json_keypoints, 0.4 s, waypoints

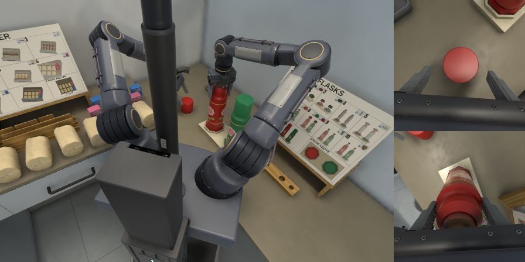R 448 -60 227, 0 0 -100, 52 -85 0, 78. L 547 141 86, 1 -42 -91, -100 -1 0, 100. Base. Camera -345 -141 819, 67 15 -73, 26 -96 4
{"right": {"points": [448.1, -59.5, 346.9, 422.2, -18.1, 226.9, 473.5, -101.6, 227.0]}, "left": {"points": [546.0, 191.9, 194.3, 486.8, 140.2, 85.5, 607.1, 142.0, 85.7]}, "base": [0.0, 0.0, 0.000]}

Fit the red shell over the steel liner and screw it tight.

{"right": {"points": [447.6, -59.5, 347.2, 451.5, -16.6, 227.2, 442.5, -102.5, 227.3]}, "left": {"points": [546.0, 191.8, 194.3, 486.8, 140.1, 85.5, 607.2, 141.9, 85.7]}}
